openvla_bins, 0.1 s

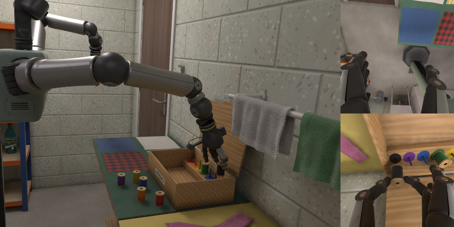R 186 186 1084, 34 88 32, -33 -21 92, 26, tips 0 -22 145, 23 78 145, 0 21 146, -23 79 145. L -436 -184 1707, -6 98 20, 33 21 -92, 126, tips 0 76 145, 23 -74 147, 0 -74 147, -23 -74 147. Base. Camera 527, 6 -98 -20

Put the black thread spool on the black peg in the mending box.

129 128 128 128 128 128 23 128 128 128 128 128 128 128 128 128 128 128 128 128 128 128 128 128 128 255 128 128 128 128 128 128 128 128 128 128 128 128 128 128 128
